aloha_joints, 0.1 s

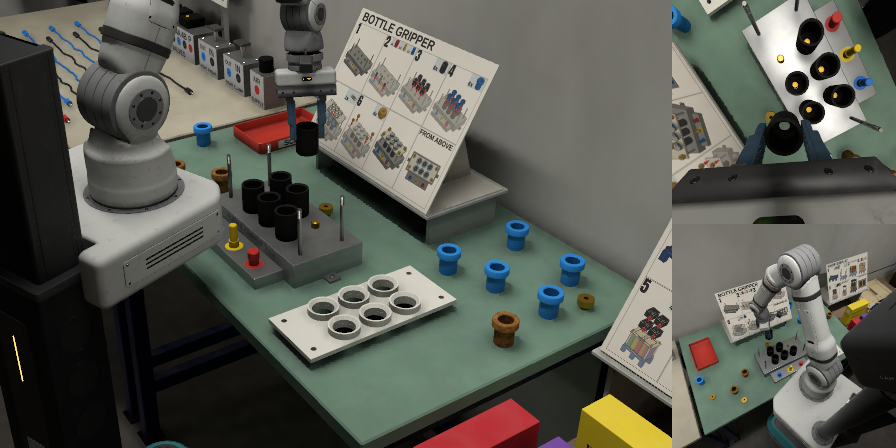R joints 5 23 127 -15 38 141, 435 -70 1012, -14 -14 -98, -71 70 0, 43. Torso joints 613. Base. Camera -820 -1070 1731, 70 52 -50, 60 -80 1
[0.095, 0.410, 2.220, -0.255, 0.655, 2.466, 0.39, 0.613, 0.000, 0.000, 0.000]

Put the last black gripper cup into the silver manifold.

[0.218, 0.387, 2.301, -0.275, 0.609, 2.507, 0.30, 0.613, 0.000, 0.000, 0.000]
